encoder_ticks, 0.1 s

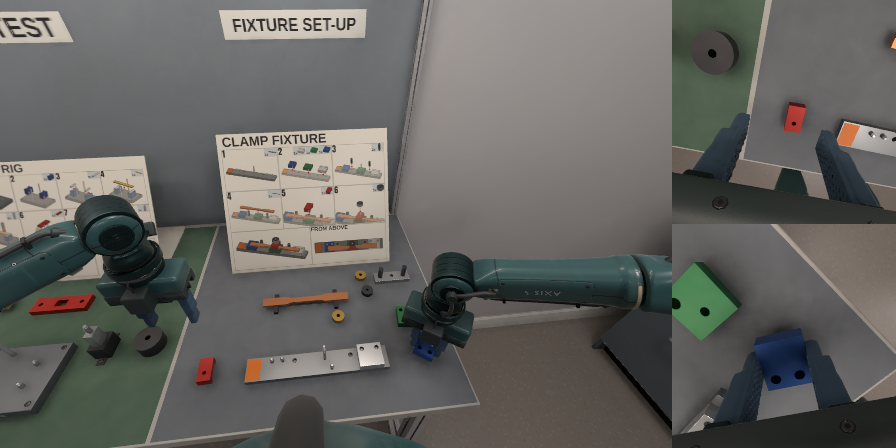R joints 70 52 -101 112 -113 71 -81, 374 -218 31, 0 -1 -100, -56 -83 1, 37. L joints 56 54 -61 113 73 -97 53, 415 245 144, 0 0 -100, 0 -100 0, 60. Torso joints 495. Base. Head -6 40. Camera 114 -9 583, 76 -8 -64, -10 -99 0
2842,2645,899,3328,764,2857,1132,37,2688,2666,1349,3331,2874,944,2648,60,495,0,0,2048,1981,2504

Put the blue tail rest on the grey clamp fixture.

2903,2650,917,3381,818,2914,1173,0,2687,2666,1348,3330,2874,945,2647,60,496,0,0,2048,1981,2504
